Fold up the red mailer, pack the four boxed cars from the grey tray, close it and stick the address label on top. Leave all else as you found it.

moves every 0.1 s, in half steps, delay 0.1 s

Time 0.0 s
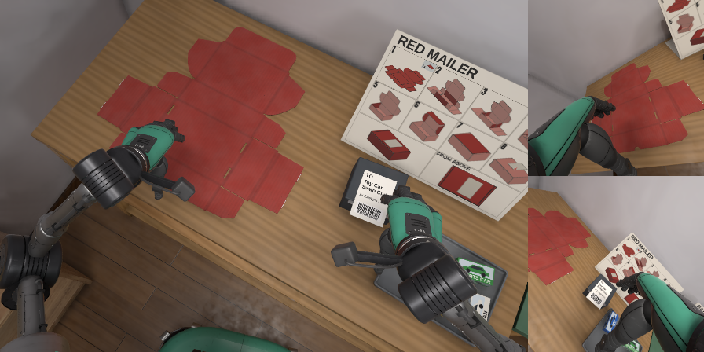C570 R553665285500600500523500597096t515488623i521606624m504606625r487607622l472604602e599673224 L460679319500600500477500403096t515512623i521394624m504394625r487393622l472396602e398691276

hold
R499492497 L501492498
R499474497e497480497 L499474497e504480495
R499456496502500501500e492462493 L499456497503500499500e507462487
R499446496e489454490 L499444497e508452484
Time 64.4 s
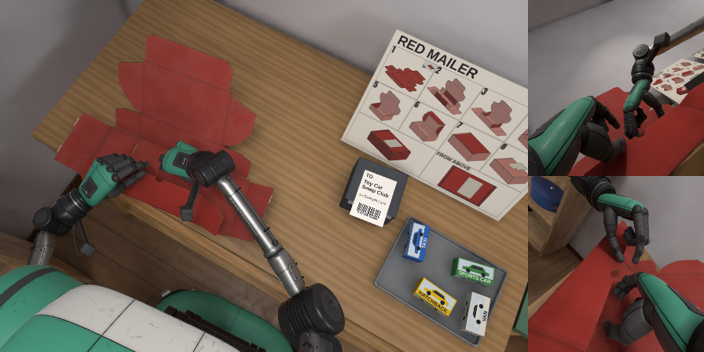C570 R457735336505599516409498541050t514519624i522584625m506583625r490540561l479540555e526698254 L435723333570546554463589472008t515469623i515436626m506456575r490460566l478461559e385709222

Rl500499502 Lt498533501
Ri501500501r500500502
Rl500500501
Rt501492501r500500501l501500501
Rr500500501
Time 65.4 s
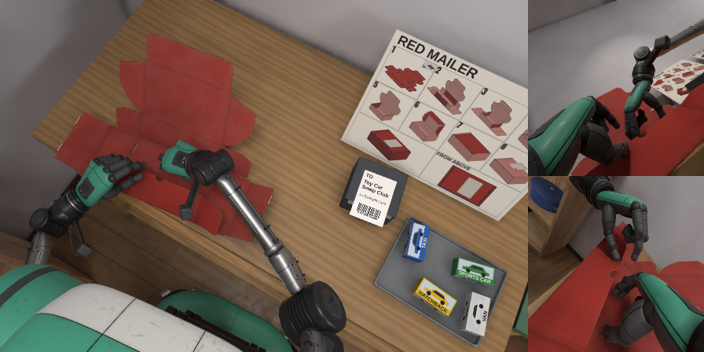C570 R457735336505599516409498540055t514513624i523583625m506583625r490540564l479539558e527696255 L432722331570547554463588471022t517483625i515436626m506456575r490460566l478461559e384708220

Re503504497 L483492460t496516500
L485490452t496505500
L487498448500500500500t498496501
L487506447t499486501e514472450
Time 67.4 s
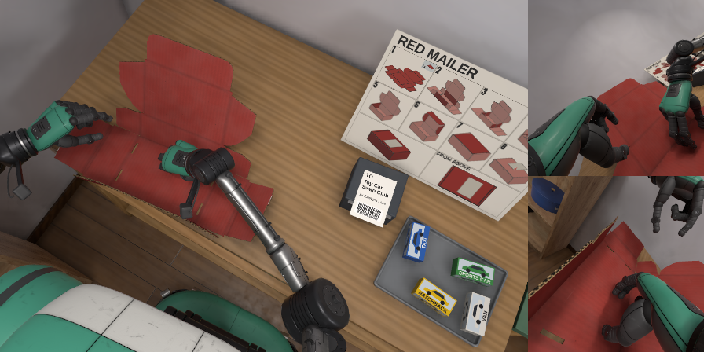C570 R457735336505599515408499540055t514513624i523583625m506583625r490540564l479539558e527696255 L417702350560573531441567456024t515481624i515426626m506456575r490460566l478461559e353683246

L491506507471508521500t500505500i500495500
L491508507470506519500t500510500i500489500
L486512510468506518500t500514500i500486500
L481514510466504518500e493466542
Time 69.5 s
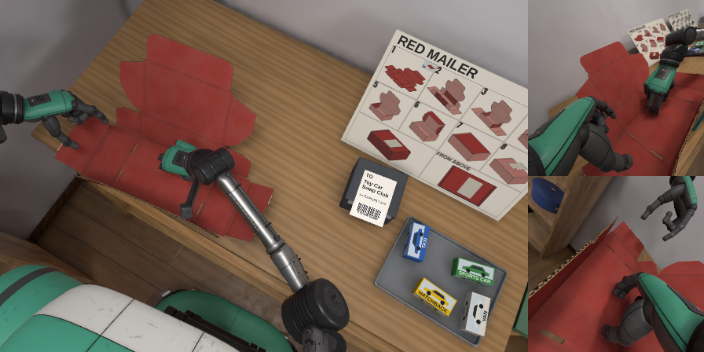C570 R457735336505599515408499540055t514513624i523583625m506583625r490540564l479539558e527696255 L407708350538591483424521438047t515496624i515411626m506456575r490460566l478461559e356685265

Le551568512
Le556566516
Le561564520
Le566558524
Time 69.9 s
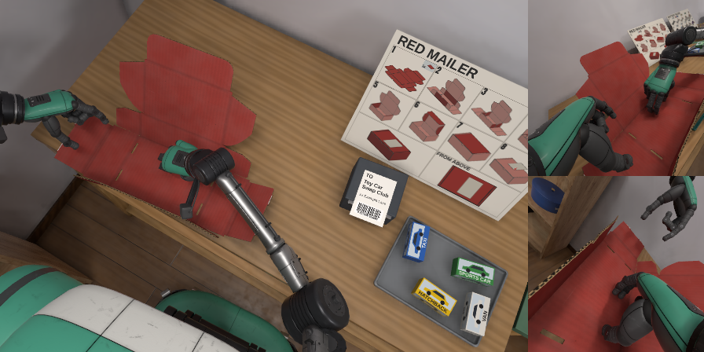C570 R457735336505599515408499540055t514513624i523583625m506583625r490540564l479539558e527696255 L407708350539591483424521438047t515496624i515411626m506456575r490460566l478461559e367698268

Le572552526
Le573542528
Le549526522
hold
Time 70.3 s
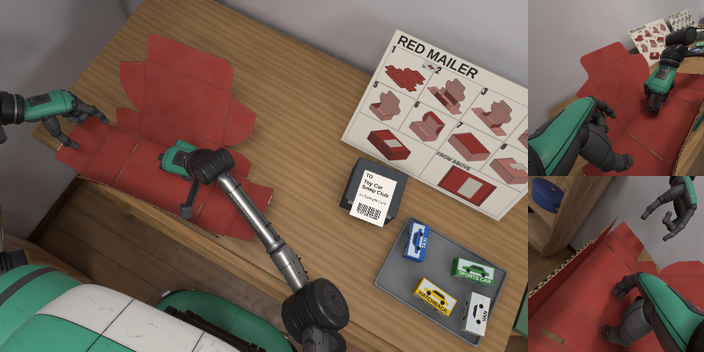C570 R457735336505599515408499540055t514513624i523583625m506583625r490540564l479539558e527696255 L408708350539591483424521438047t515496624i515411626m506456575r490460566l478461559e381707273

L501502504
hold
hold
L497504501
L488512492497496497500e490500481
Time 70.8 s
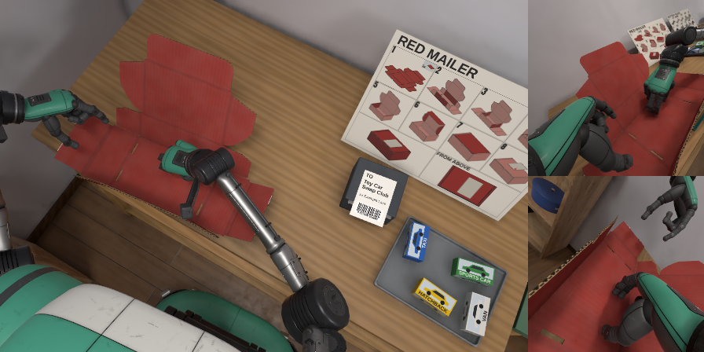C570 R457735336505599515408499540055t514513624i523583625m506583625r490540564l479539558e527696255 L408708350538591483424521438047t515496624i515411626m506456575r490460566l478461559e381707273

L475520480494494494500e479500465
L460528471490490488500e474500453
L449536465488488485500e473500444
L446542461486488485500e482502445
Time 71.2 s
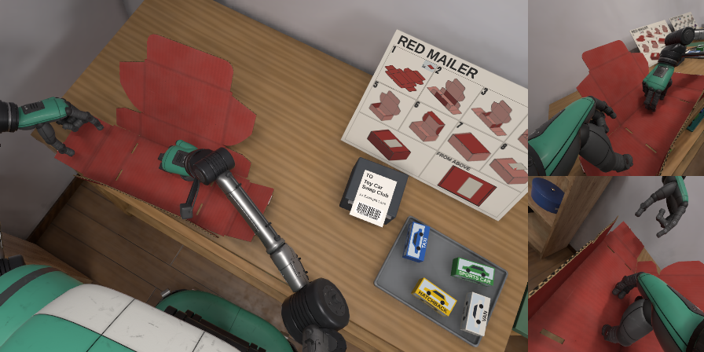C570 R457735336505599515408499540055t514513624i523583625m506583625r490540564l479539558e527696255 L402711345544588481429522433047t515496624i515411626m506456575r490460566l478461559e376707264

L452546462488488487500
L493552461490482486500
L537554462490476488500
L553546487486476497500
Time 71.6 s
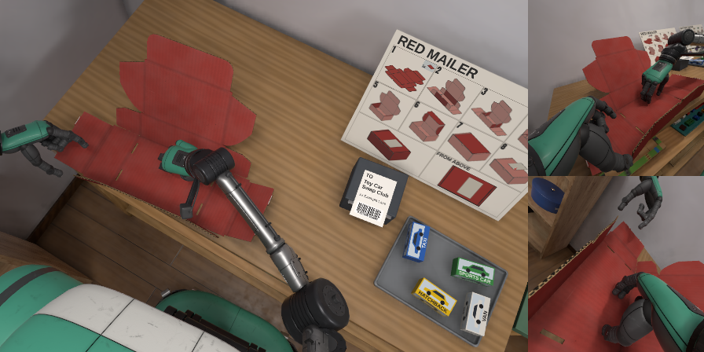C570 R457735336505599515408499540055t514513624i523583625m506583625r490540564l479539558e527696255 L399722335557580481441523423047t515496624i515411626m506456575r490460566l478461559e380712252

L546536521480480508500
L536530547478486515500
L531524556477488517500
L537518550482486515500
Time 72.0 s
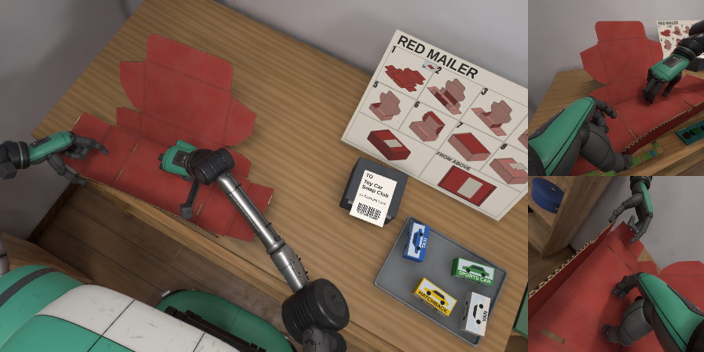C570 R457735336505599515408499540055t514513624i523583625m506583625r490540564l479539558e527696255 L407728341552582475449507414048t515497624i515411626m506456575r490460566l478461559e381712254

L548512538488484510500
L558508523494484506500
L550506516499488502500t501500501i499496500
L498504523500498500500t502507501i499491500
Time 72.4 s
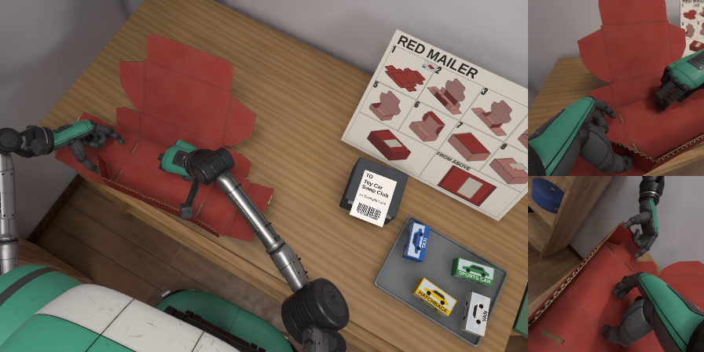C570 R457735336505599515408499540055t514513624i523583625m506583625r490540564l479539558e527696255 L415729346550583475457499410048t513497624i515411626m506456575r490460566l478461559e383713257

L438500535500508500500t503514499i500486499
L398496548500514500500t503516496i501488498
L395496556500518500500t501509497
L428498570502522501500t499502499i500497499
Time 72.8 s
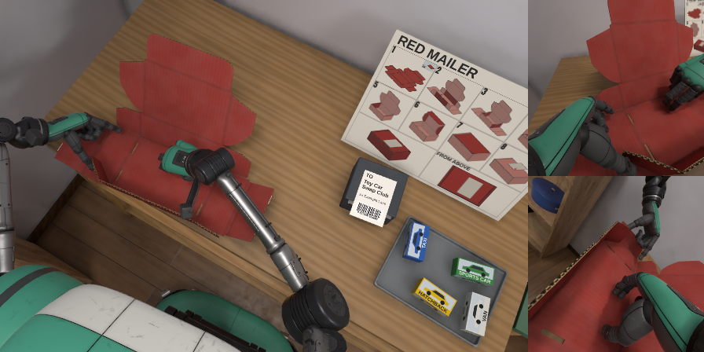C570 R457735336505599515408499540055t514513624i523583625m506583625r490540564l479539558e527696255 L403729353549583472452499412071t516513623i515396624m506456575r490460566l479461559e377706268

L470500585503524503500
L506500596502524505500
L528498593502524505500
L549500560501526503500
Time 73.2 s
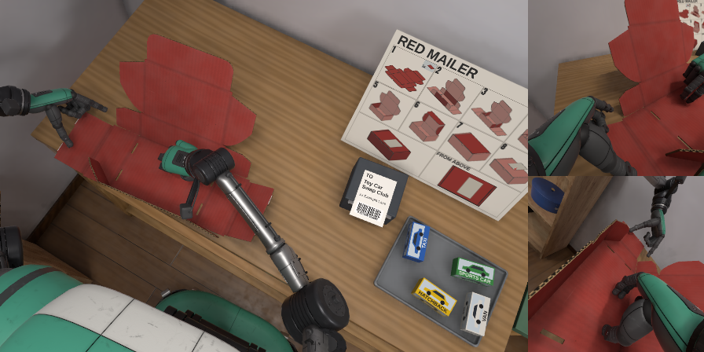C570 R457735336505599515408499540055t514513624i523583625m506583625r490540564l479539558e527696255 L398728369543583465438500422072t515512623i515394624m506456575r490460566l479461559e379693291

L563502520500526500500
R511532500 L559504483498522499500
L541500462498518499500
L511498445
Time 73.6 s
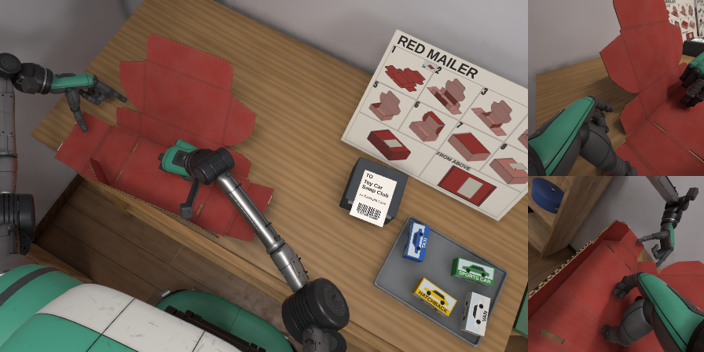C570 R457735336505599515408499540055t514513624i523583625m506583625r490540564l479539558e527696255 L408728371536583458425499433072t515512623i515394624m506456575r490460566l479461559e383693295

L489498435
L478500431499500497500
L479500433
L490500439496490499500i501502501
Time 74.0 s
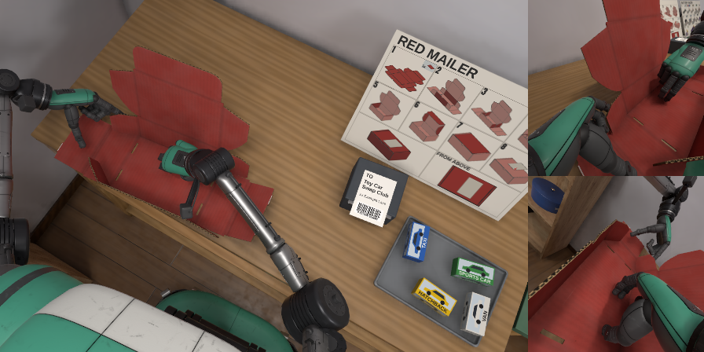C570 R457735336505599515408499540055t514513624i523583625m506583625r490540564l479539558e527696255 L406727356536583458424500435072t515512623i514393623m506456575r490460566l479461559e377700281

L501500449498480499500
L511500464498470499500e508538431
L518502481499464502500t500491502i501505502
L523506495501462504500t500489502i500509503
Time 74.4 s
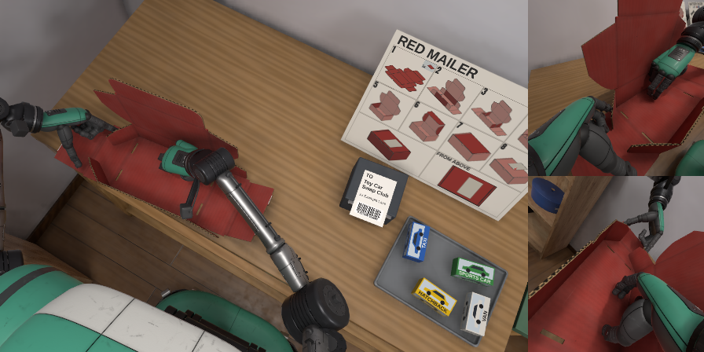C570 R457735336505599515408499540055t514513624i523583625m506583625r490540564l479539558e527696255 L407727348542583464435500424072t515512623i515393623m506456575r490460566l479461559e378707267

L528508504504464508500t500491502i500510502
L541508504506468508500t500487502i500510503m500500499r500499499l500500499
L551508499507474511500t501472500i501524503m500500497r500500497l500500498
L558506491507486511500t503458495i503539500l501500497
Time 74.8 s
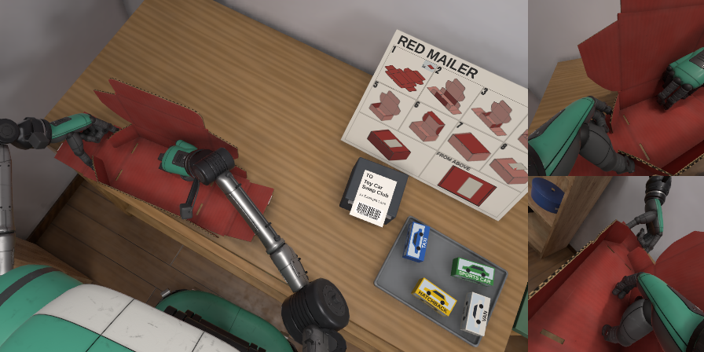C570 R457735336505599515408499540055t514513624i523583625m506583625r490540564l479539558e527696255 L413728348545586478456500410053t515498625i514404626m506456574r490460565l478461559e381712258

L561506484504496512500t503462493i503538498m500500498r500500498
L555506482504500512500t501489499i501509499l501500500
L549508481503500510500t499527505i498470501m500500501r500500502l500500502
L540512483504500508500t499547503i498455499m500500503
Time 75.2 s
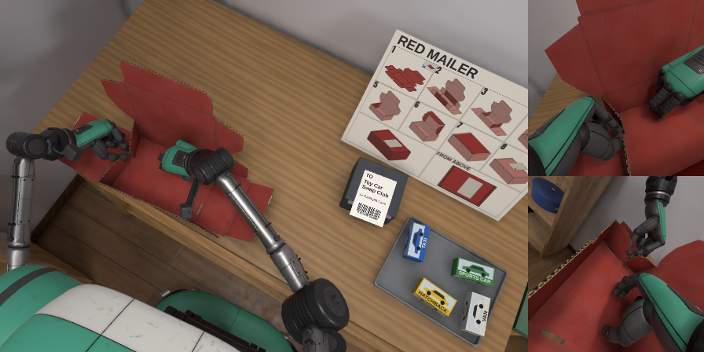C570 R457735336505599515408499540055t514513624i523583625m506583625r490540564l479539558e527696255 L424729345538591483460500408000t516463622i517443627m506456572r490460563l479461557e383713253

L532514482t499545499i499459496l500500502
L524514485501502504500t500537492i501466491r500500502
L518512492t500525492i501475491
L509508499501500503500t500517493i501483493
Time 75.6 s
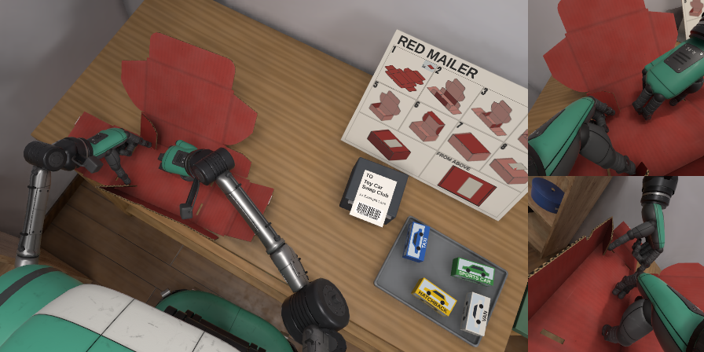C570 R457735336505599515408499540055t514513624i523583625m506583625r490540564l479539558e527696255 L430731341535592484459500409074t515514622i515393623m506456574r490460566l479461559e385714250

Lt501509496
Lt500503498i500498499
L499504502t501499500i500501501
L501514503t500496502i500504502
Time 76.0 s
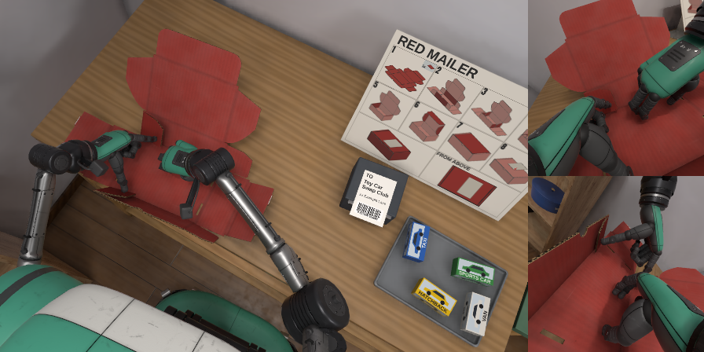C570 R457735336505599515408499540055t514513624i523583625m506583625r490540564l479539558e527696255 L431731341534593485460500408090t515524618i516383619m506456574r490460566l479461559e385714250

L502522501t500489505i500510505
L501524503t499483506i499516506m500500499r500500499
L501522503t500469507i500531508m500500497r500500497l500500498
L501524504t501454504i501545504
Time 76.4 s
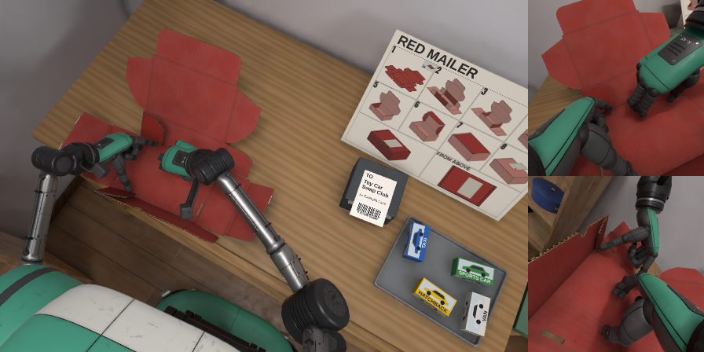C570 R457735336505599515408499540055t514513624i523583625m506583625r490540564l479539558e527696255 L431734340534593485460500409068t515510624i515397625m506456574r490460566l479461559e385715248

L499526502t501468502i501531502m500500497r500500497l501500497
L500536500t499487501i500509500m500500497r500500497
L500546500t497504500i499491500m500500497l501499497
Lt497509499i499485499m500500497r500500497
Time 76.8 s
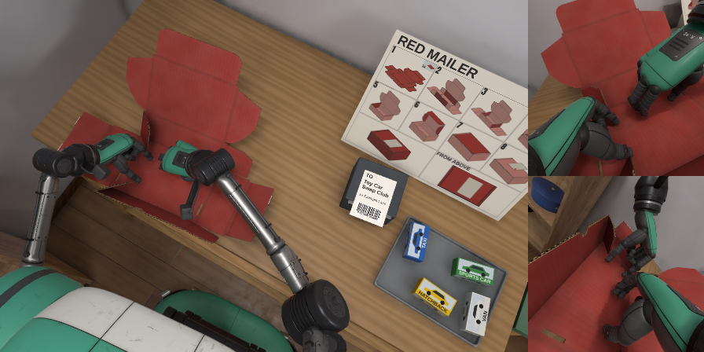C570 R457735336505599516409498540055t513514624i522584625m506583625r490540564l479539558e527696255 L431735341535593486459501409031t519487628i517426629m506456569r491460562l479461556e385714249

Lt496512498i499482498m500500497r500500497l500500498
Lt495515498i498479498m500500497l500500498
L503546499t495516498i498479498r499499499l500499499
Lt494516498i498485498m500500499r499498500l500499500
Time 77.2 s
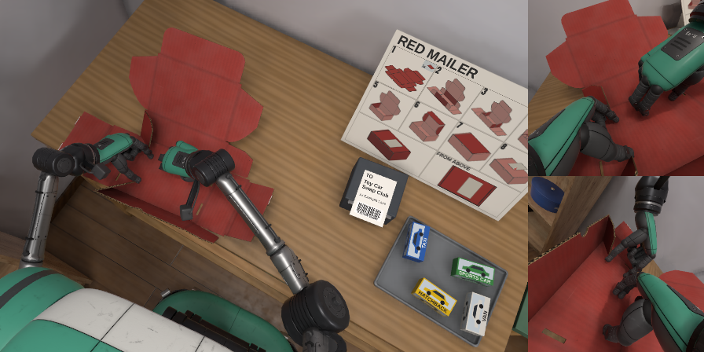C570 R457735336505599515409498540055t514514624i522584625m506583625r490540564l479539558e527696255 L430735342534593485460500409042t522489628i516408627m506456566r491460559l479460553e385714250

Lt493516497i499493498m500500502r499498501l500500501
Lt493516497i499495499m500500503r500499502l500501502
Li500496499m500500504r500500503l500501503
Lt493516497i500495499m500500503
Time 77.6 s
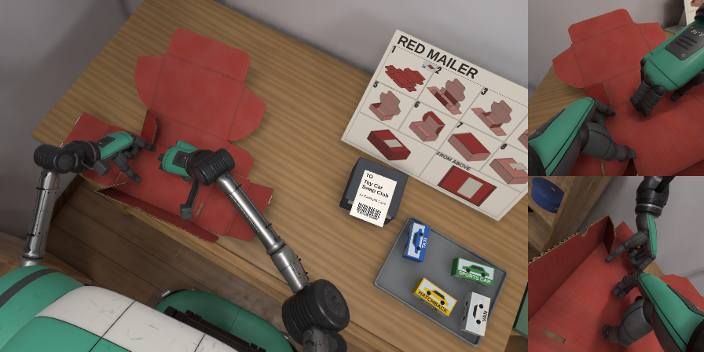C570 R457735336505599515409498540055t514514624i523584625m506583625r490540564l479539558e527696255 L430736342534593484460499409045t522490628i515404627m506456568r490459560l478460555e385714250

Lt493517497m500500503r500501502l501500502
Lr500500502
Lt493513498i500501500r500500502
L504528489t493497498i500516500r500500501
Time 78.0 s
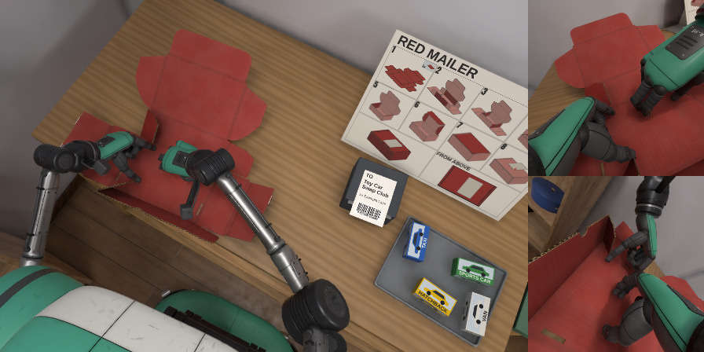C570 R457735336505599515408498540055t514513624i523584625m506583625r490540564l479539558e527696255 L430736342534593484460499409046t522491627i516402626m506456571r490459563l479460557e385714251

L505512487t495481497i501532499m500500498r500500498l500500499
L491494495t497465492i503547494m500500497r500500497l500500498
L469480508503498503500t499469493m500500497
L450472520506498508500t497524500i498480500m500501500r500500499l501500500
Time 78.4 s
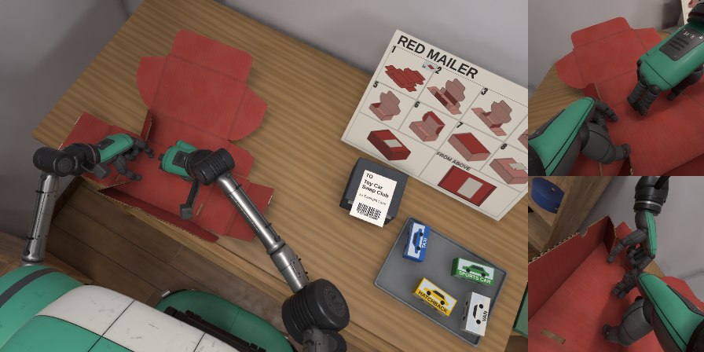C570 R457735336505599515408498540055t514513624i523583625m506583625r490540564l479539558e528696255 L428734341533593485460500408000t518461621i518445622m506456569r490459561l479460556e384714249

L441476523505498515500t497522503i497479503m500500506r500499503l500500502e480488514
R499502502500500500500 L506506500498500499500t498523502i498478502m500500506e503502499
L532514492t499513499i499490499
Rr500500501 Lt500518500i500486500r500500502l500500502
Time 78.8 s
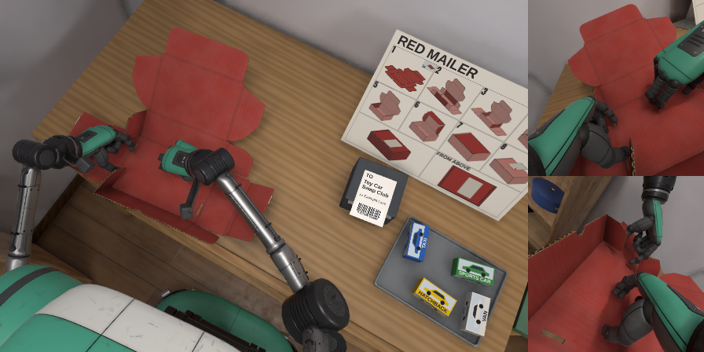C570 R457735336505599515408498540058t514511625i523584626m506583625r490540564l479539558e528696255 L426733342532594485460499408034t515487624i515418626m506456574r490458564l478460557e383714249

Lt501520499i500487500
Lt501518499r500501501
Lt501513498r500501501l500501501
R504504501t500499500m500501500r500500501l500500501 Lt500510498
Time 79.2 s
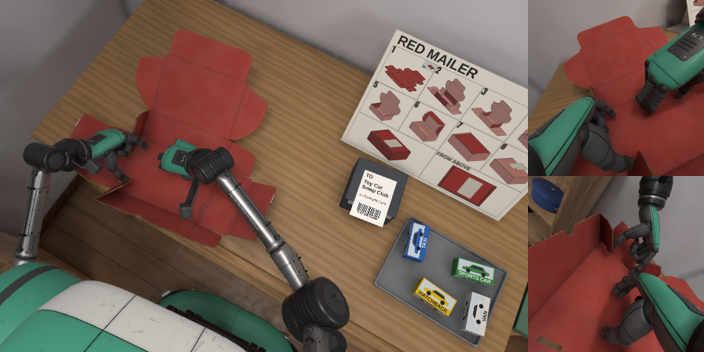C570 R457735336505599515408498540058t515511625i524584626m506583625r490540565l479539559e528696255 L426732342532594486460500408056t515503625i515406626m506456574r490459566l478460559e383714249

Lt500507498
Lt500506498
R502506501 L493500502t500504499m499500500l501500500
R504512499 L471496511504500508500i500499499
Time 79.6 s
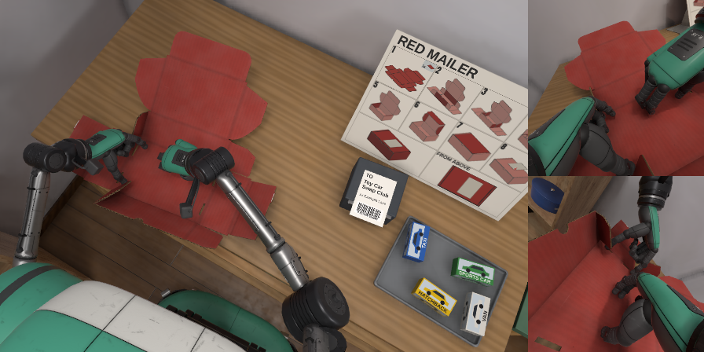C570 R457735336505599515408498540059t515510625i524584626m506584625r490540566l478539559e528696255 L426733342532594486460500408059t515505624i515405626m506456574r490460566l478461560e383714249

R509520499499502497500e510496501 L448492522507500515500t500503499
R511524498497502497500e514492503 L434488525510500520500
R513530498t501499500e514494503 L436490524508500520500t500501499
Ri501499500 L452510521505500517500t500496501m501500500
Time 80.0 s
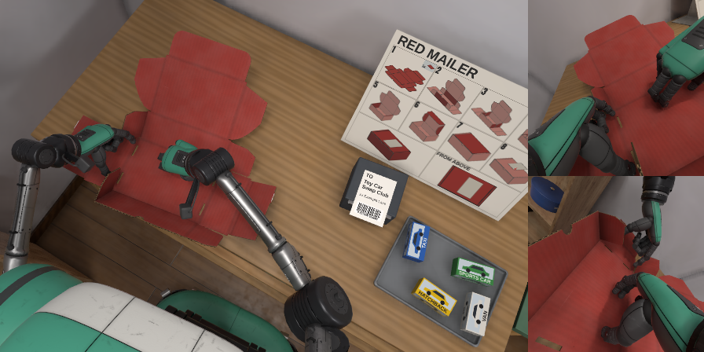C570 R457735336505599515409498540059t514511624i523586625m506584625r490540566l478539559e529694256 L414730346521597492461501408061t516507623i515405625m505456574r490460566l479461560e378711251

Rt502497500 L471532517503500510500t500495501
R511530500i501498500 L488538510502500505500
R511524500t502496500i501497500 L498536506i500500501
R514504497496502499500t502496500e516492502 L501528503
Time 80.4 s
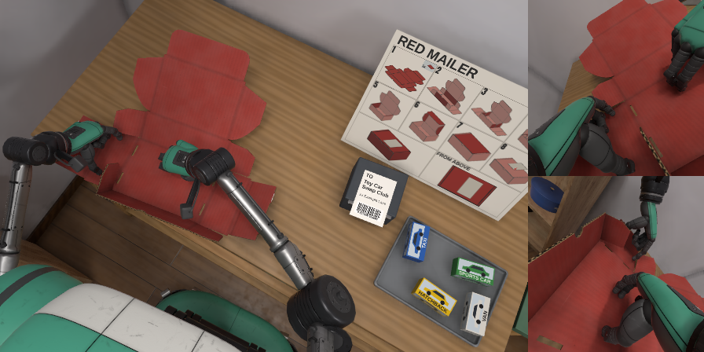C570 R457735336505599515409498541059t514511624i524586625m506584625r490540566l478539559e530694257 L410736349517598493460501408057t515503624i515405625m506456574r490460566l479461560e378711251

R517484493494506500500t502492500i501499500m500503500e530482506 L502526501t499498501i499500501
R524468487490518505500t501488500i500504501m500508500 L500528500i499500500
R528462482486526510500i500509500m500510500 Lt499496501
R535470481485532514500t499495500i499507500m500507500 L499528497t499495501i500498499
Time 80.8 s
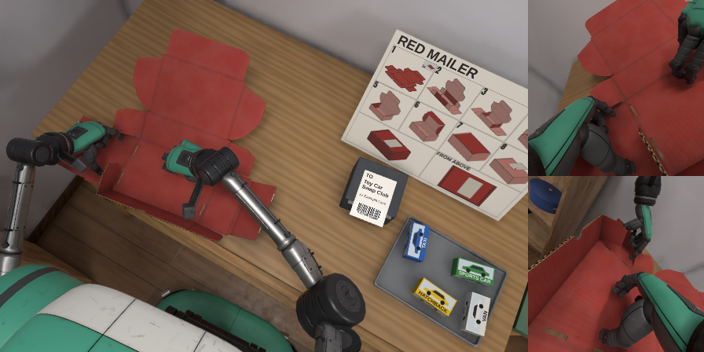C570 R461731334504599510412499548072t516502624i524589626m506589625r490540566l478539559e536692256 L410736349516599494460501408058t516505624i515406626m506456574r490460566l479461560e378711251

R535478481485532514500 Lt499494501
R533484478483532513500
R533482478483532513500i500501500 Lt499493501
R531484479483532513500 Li500498500
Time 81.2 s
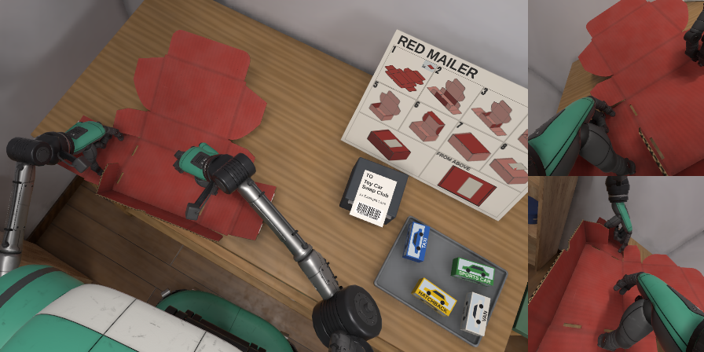C570 R468726328495600499425497567080t515499624i524594625m506594625r490540566l478539559e543696250 L410736349516599494460500408058t516505624i515405625m506456574r490460566l479461560e378710252

R529482483485534514500 Lt498492501
R529484485485534514500
R532486488486532514500t500497500i500503500m500503500 Lt498492501i500498499
R534492489486532514500t500492500i500505501m500509500 Lt498491501
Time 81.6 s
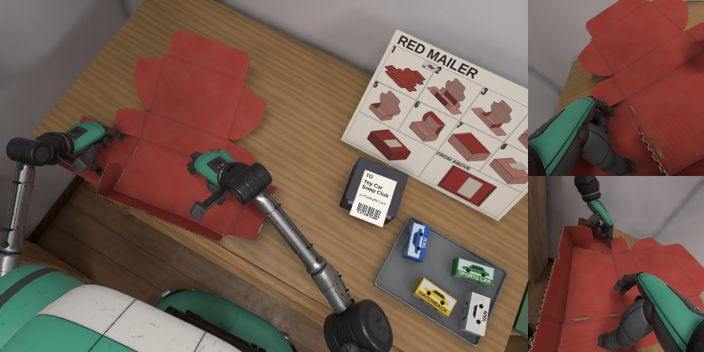C570 R474722323484598492443498582081t515499624i524594625m506594625r490540566l478539559e548698245 L410736349516599494460500408058t516504624i515405626m506456574r490460566l479461560e378710252

R535494491488532515500t500489499i500508500m500512500
R534496493490534516500i500507499 Lt498490501
R532496494489534517500i500505498m500504500 Li500499500
R531498496490532516500
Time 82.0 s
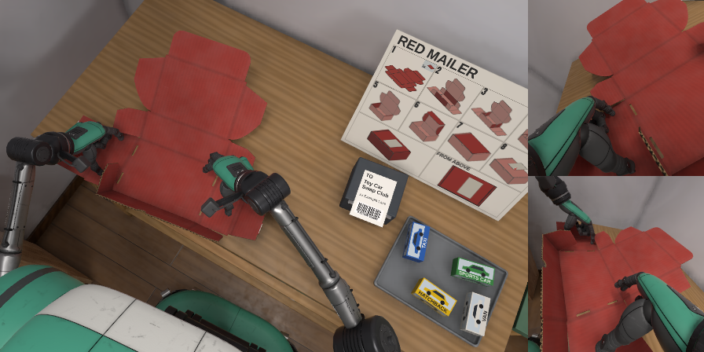C570 R482720321469595490467499594096t515488623i524604625m506606625r490540566l478539559e552702237 L410736349515599493460500408058t516504624i515404625m506456574r490460566l479461560e378710252

R532500499492532516500 Lt498490501
R532502499492534516500 Lt498489501
R532502499492534516500
R532500501492534516500e511510468 Lt497488501
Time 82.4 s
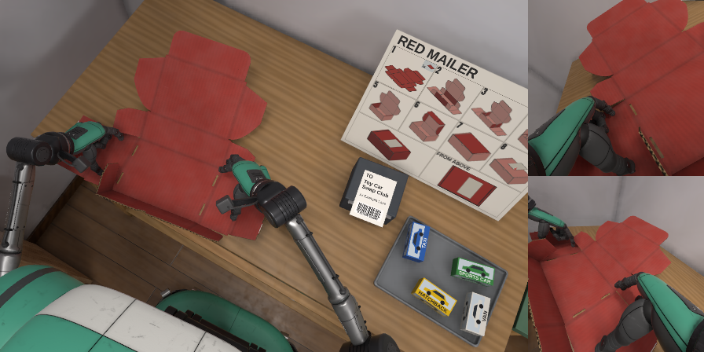C570 R488720319456590494490502599096t515488623i523601626m506607625r490540566l478539559e554705230 L410736349515599493461500408058t515503624i515404625m506456574r490460566l479461560e378710252

R532502501492534516500
R532502499492532516500 Li500500501
R532504499492532516500 Lt497488501
R532502499492534516500 Lt497487501i500501500
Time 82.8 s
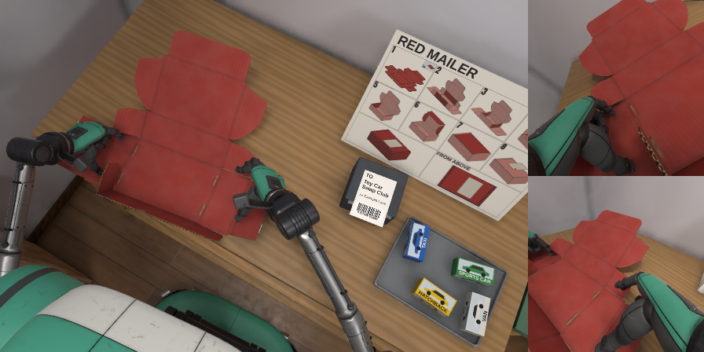C570 R494719319446584500510506599096t515488623i523601626m506607625r490540566l478539559e555708223 L410736349516599493461500408058t515503624i515404626m506456574r490460566l479461560e378710251

R528502499492532516500
R523502500493526513500
R517502500495520509500
R508502501496512505500 Lt497486501
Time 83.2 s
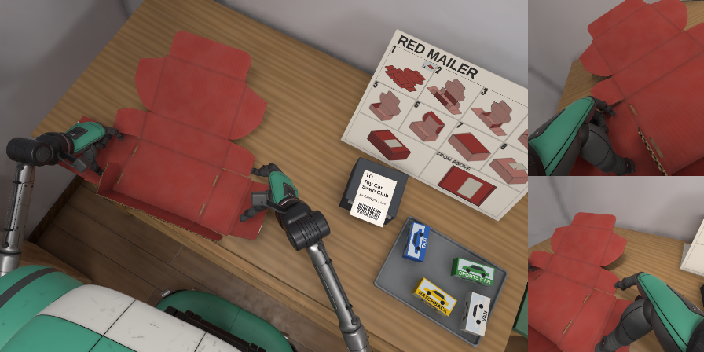C570 R499719318439579509529512595096t515488623i523601626m506607625r490540566l478539559e555710218 L410736349515599493461500408058t515503624i515404625m506456574r490460566l479461560e378710252

hold
R498502506 Li500502501
hold
Lt497485502
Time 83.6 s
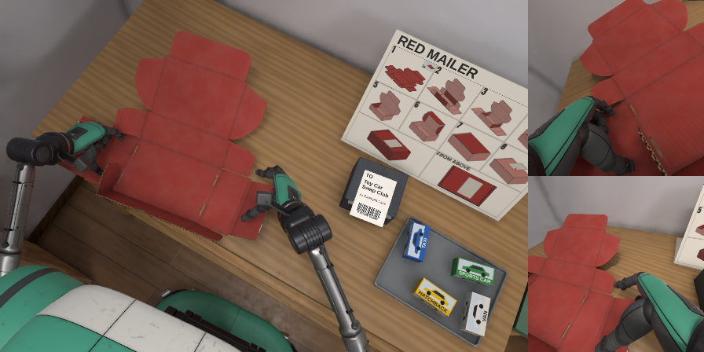C570 R500719318438578510533514593096t515488623i523601626m506607625r490540566l478539559e554710218 L410736349515599493461500408058t515503624i515404625m506456574r490460566l479461560e378710251

hold
Li500502500
R498502506
Lt497484501
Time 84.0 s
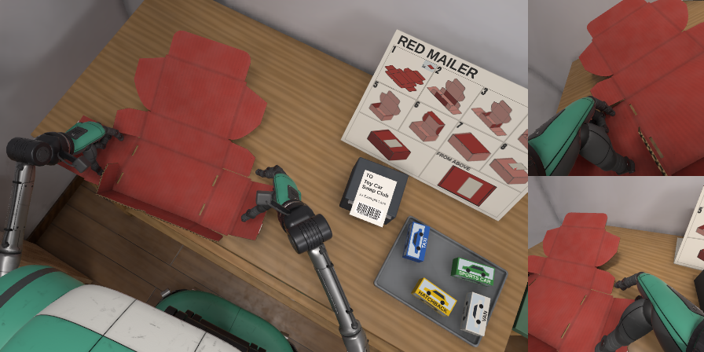C570 R500719318438578510533514594096t515488623i523601626m506607625r490540566l478539559e554710218 L410736349515599493461500408057t515503625i515404625m506456574r490460566l479461560e378710252

hold
Li500503500
Lt497484500
hold
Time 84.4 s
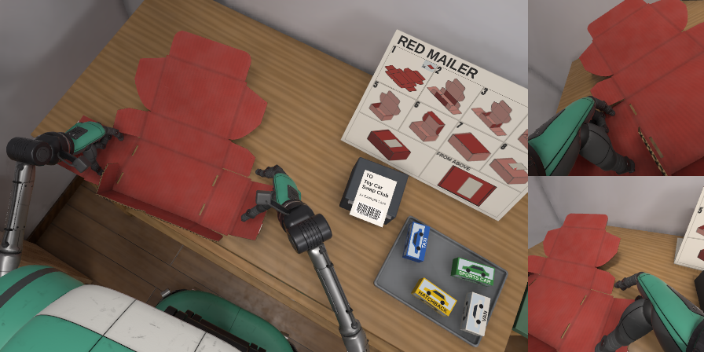C570 R500719318438578510532514594096t515488623i523601626m506607625r490540566l478539559e554710218 L410736349515599493461499408057t515503625i515404625m506456574r490460566l479461560e378710252

hold
Li500504501
Lt497483501
hold
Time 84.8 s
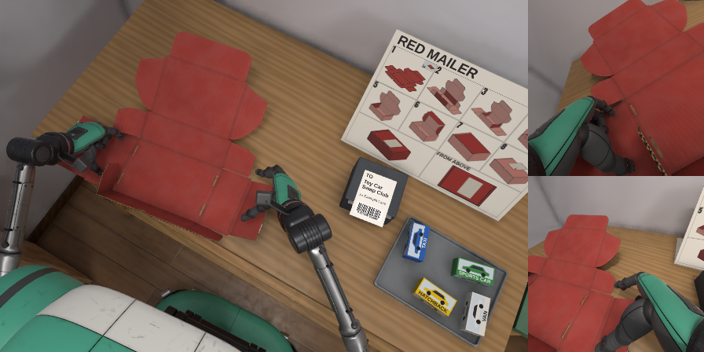C570 R500719318438578510532514594096t515488623i523601626m506607625r490540566l478539559e554710218 L410736349515599493461500408058t515503624i515404625m506456574r490460566l479461560e378710252

Rt500498500i500507498
Rt500492497i499514494m499506497r500499506l501499503 Lt497482501i500505501
Rt499485491i498521488m499512492r498514535l501500519
Rt501480487i498525484m498520486r496552548l496527543
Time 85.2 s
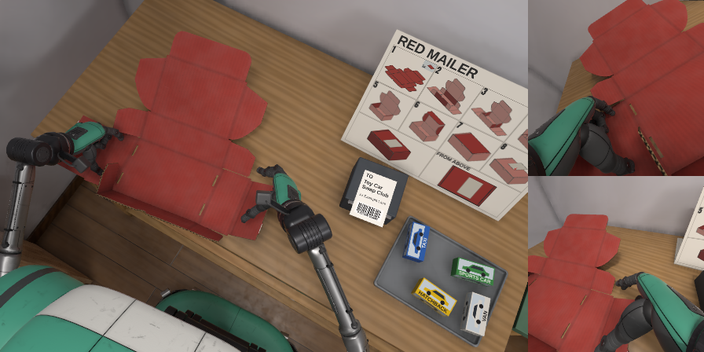C570 R500719318438578510532514594096t515476617i522617619m506615620r489544589l480537572e554710218 L410736349515599493461500408058t515503624i515404625m506456574r490460566l479461560e378710252

Rt500484487i499515488m498514489r497583531l490569534
Ri499508492m499511491r500569507l489583502 Lt496481501
Ri500502496m499506495r501542490l495555485 Li500506501
Rt498499498m500504497r501517492l500523482
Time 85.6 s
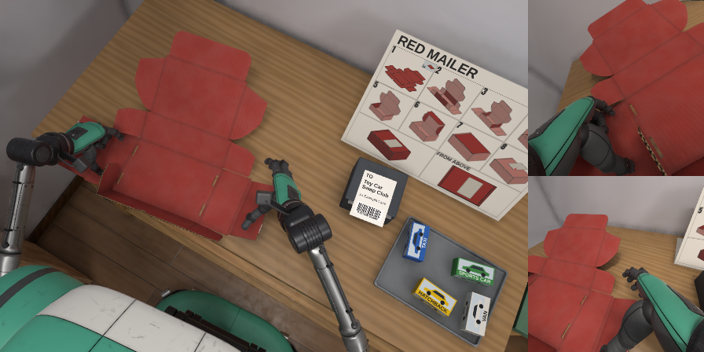C570 R500719318438578510532514594096t515464607i521629608m504629609r488622609l469618591e554710218 L410736349515599493461500408058t515503624i515404625m506456574r490460566l479461560e378710252

R500504506t500501500i500498502m500499501r500504499l502503497
R507504522499498504500t500506505i500492507m500492506r500493506l503495505 L499530502
R516506544499496510500t501511510i500488510m500488510r500488510 L497532501t496480501
R529510572500496519500t501511508i500487509m500488509r500488509l501493507
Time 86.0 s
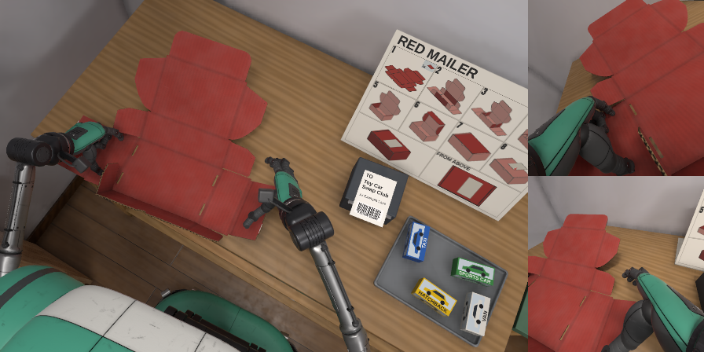C570 R502720323434575509530516594096t515472614i521620615m504621616r488620614l472616593e554709220 L410736349515599493461500408057t515503624i515404625m506456574r490460566l479461560e378710252

R540516595500494523500t500509506i500487508m500488508r500487508l500491508 Li500507501
R551516607501494528500t500506503i500488507m500488507r500491505l500490508
R550516609501492528500i500493505m500495503
R528514599502494524500t500503502m500496503r500496502l500496503 Lt496479502
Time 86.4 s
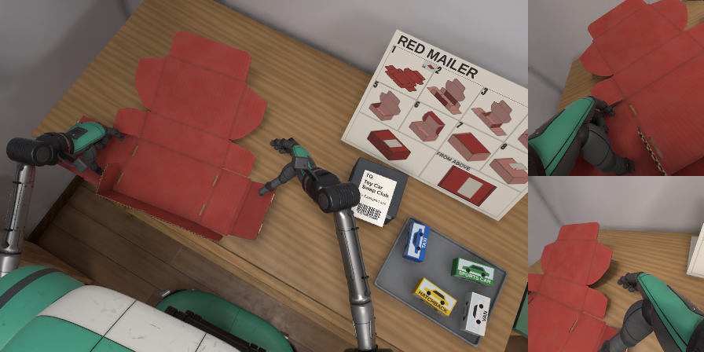C570 R510722340422563505522520595096t515479618i521608623m504609624r488610620l472607601e552705232 L410736349515599493461500408057t515503624i515404625m506456574r490460566l479461560e378710252

R495510585502496518500t500505503i500497501m500497502l500498501e482464568
R458508564501500509500t500507504i500498500m500499500e481470553 Lt496480501i500507501
R437506545t500508502i500493502m500494501e476484538 Lt496480501
R437486516t500502501i500501500m500499500
